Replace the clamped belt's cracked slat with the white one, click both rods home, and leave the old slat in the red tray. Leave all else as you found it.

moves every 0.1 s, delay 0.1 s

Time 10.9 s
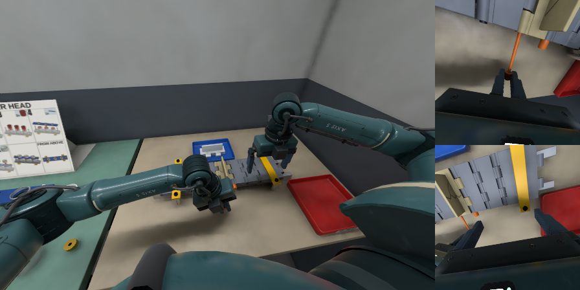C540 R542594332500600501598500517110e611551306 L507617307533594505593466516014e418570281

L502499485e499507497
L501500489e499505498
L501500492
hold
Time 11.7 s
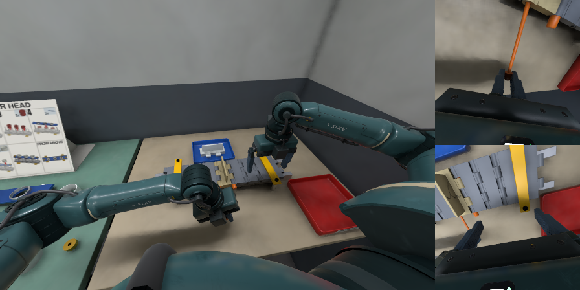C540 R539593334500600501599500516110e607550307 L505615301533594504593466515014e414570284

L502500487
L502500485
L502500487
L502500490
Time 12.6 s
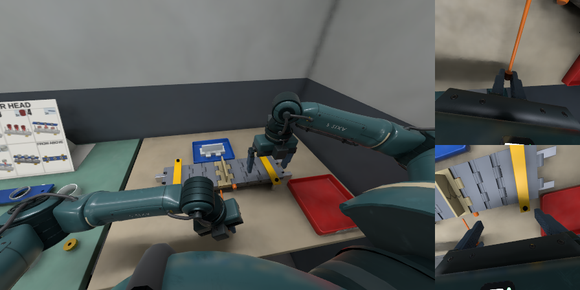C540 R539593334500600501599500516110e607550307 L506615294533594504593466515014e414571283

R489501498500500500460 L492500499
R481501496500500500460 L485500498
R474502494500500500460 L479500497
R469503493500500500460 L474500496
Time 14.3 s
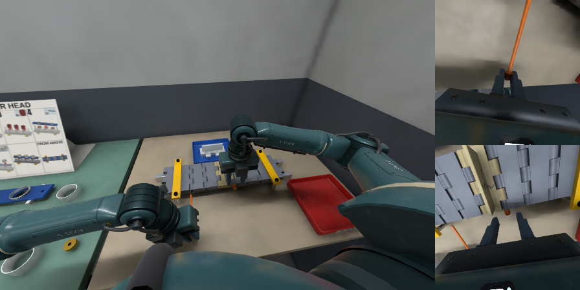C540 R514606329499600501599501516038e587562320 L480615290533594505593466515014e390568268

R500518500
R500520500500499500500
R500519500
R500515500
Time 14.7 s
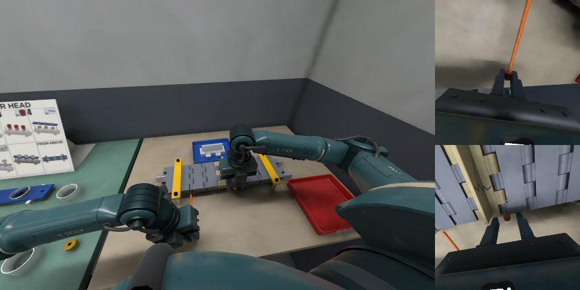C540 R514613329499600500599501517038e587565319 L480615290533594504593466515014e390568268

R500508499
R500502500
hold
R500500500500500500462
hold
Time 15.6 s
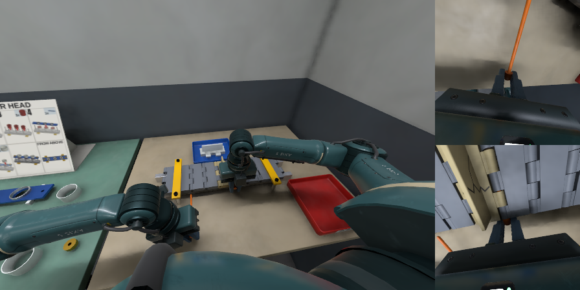C540 R514616329499600500599501517014e587566319 L480615290533594504593466515014e390568268

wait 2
R501500499
R501500497
R501500496
R501500494
R502499491
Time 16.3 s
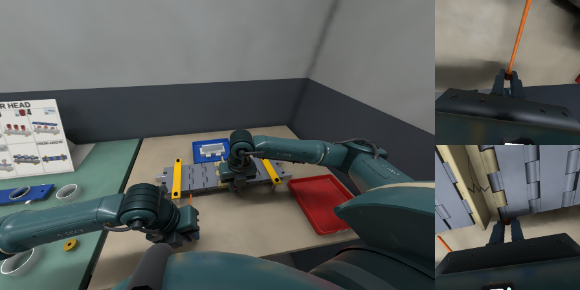C540 R514616328499600501599501517014e588566318 L480615290534594504593466515014e390568268

R501499493
R501500493
R502500491
R502500488
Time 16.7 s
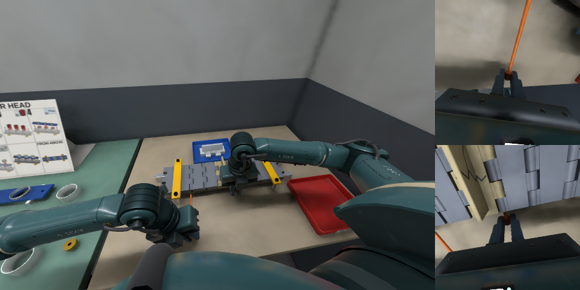C540 R515616324499600501599501517014e589566318 L480615290533594504593466515014e390568268

R502500485
R503500484
R503500483
R503500482
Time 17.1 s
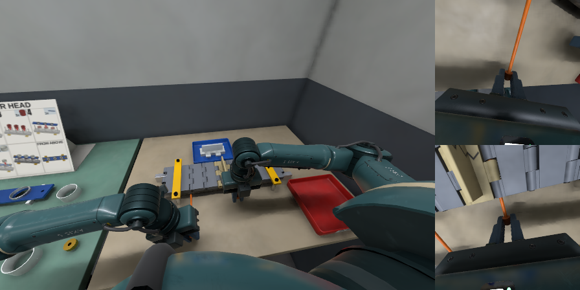C540 R516616317499600501599501517014e590567317 L480615290533594504593466515014e390568268

R503500482
R503500483
R503500484
R503500486
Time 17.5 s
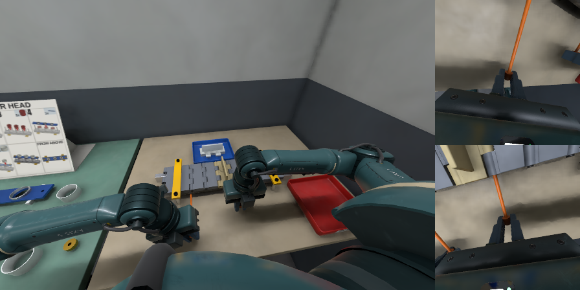C540 R517616311499600501599501517014e591567316 L480615290533594504593466515014e390568268

R502500488
R502500491
R501500493
R501500495
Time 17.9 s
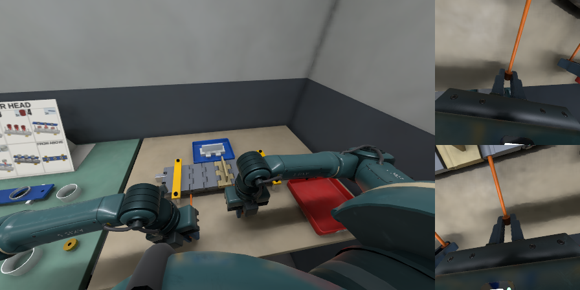C540 R518615306499600501598501517014e591568315 L480615290533594504593466515014e390568268

R500500497
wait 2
R500500500
hold
R500500500500500500516
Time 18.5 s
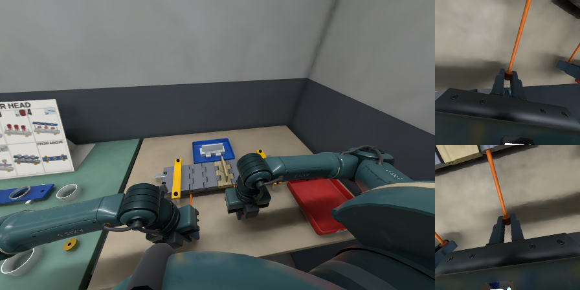C540 R518615305499600501599501517014e591568315 L480615290533594504593466515014e390568268

hold
hold
hold
hold
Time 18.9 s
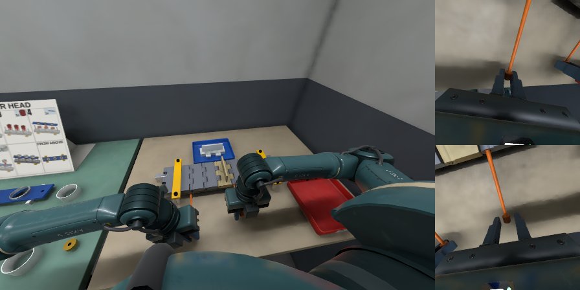C540 R518616305499600501599501517030e591568315 L480615290533594504593466515014e390568268

hold
R500496500
R500490502
R499482505
R497476509
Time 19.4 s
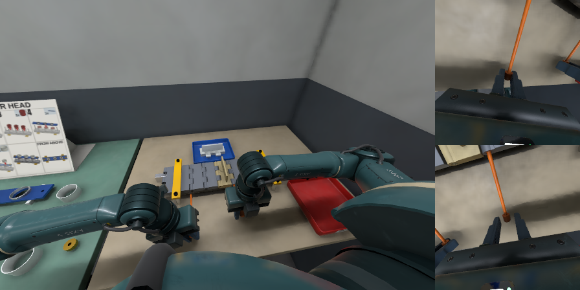C540 R518613305499600500599501517030e591567316 L480615290533594504593466515014e390568268

R491475518
R485480527
R482487533
R482492535e484490512
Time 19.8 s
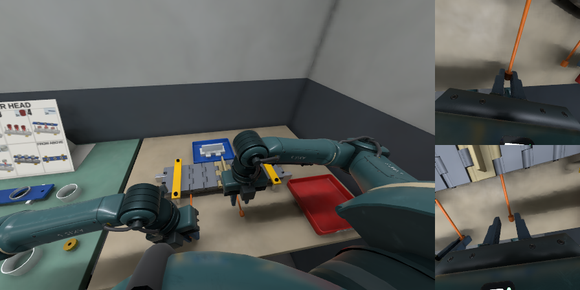C540 R513603314499600500599501517030e585564321 L480615290533594505593466515014e390568268

R485496537e488485511
R488499540e489487509
R491503540
R494507539
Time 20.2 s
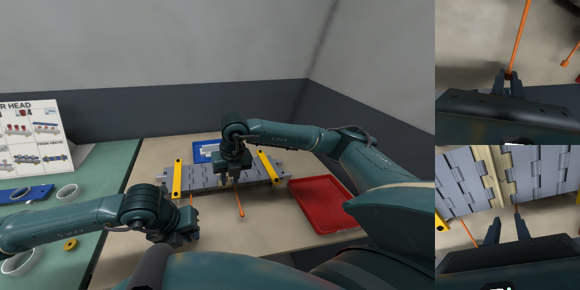C540 R508602329500600500599500517030e581559324 L480616290533594505593466515014e390568268

R495512533
R496515526
R497514517
R498509510
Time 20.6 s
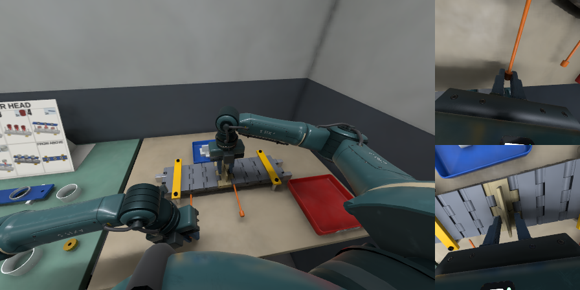C540 R505606343500600500599500517030e577560326 L480615290533594504593466515014e390568268

R499504504
hold
hold
R501500500500500500470
hold
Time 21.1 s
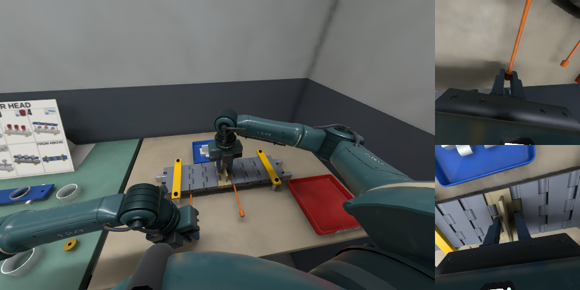C540 R505609346499600500599501517030e576561326 L480615290533594504593466515014e390568268

hold
hold
hold
hold
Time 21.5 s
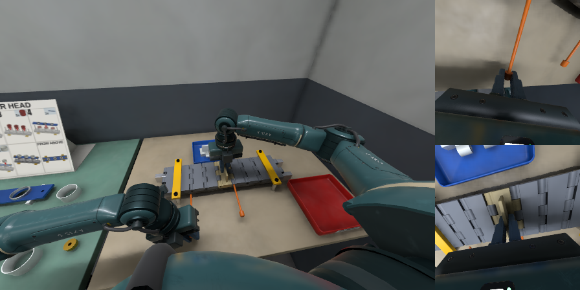C540 R505609346499600500599501517006e576561326 L480615290533594504593466515014e390568268

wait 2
R500499500
R500497500
R500495500
R500494500
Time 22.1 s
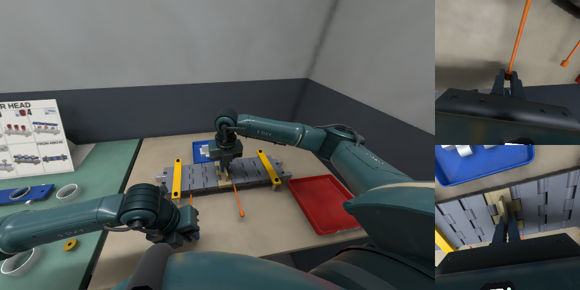C540 R505608346499600500599501517006e576560326 L480615290533594504593466515014e390568268

R500494500
R500494500
R500494500
R500494500
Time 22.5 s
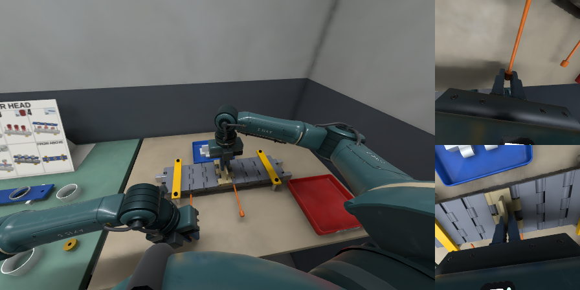C540 R505606346499600500599500517006e576560326 L480615290533594504593466515014e390568268

R500494500
R500495500
R500496500
hold
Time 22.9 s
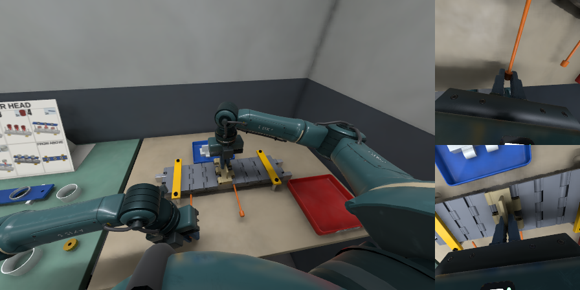C540 R505604346499600500599501517006e576559327 L480615290533594504593466515014e390568268

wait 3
R500500499
hold
R500500499
hold
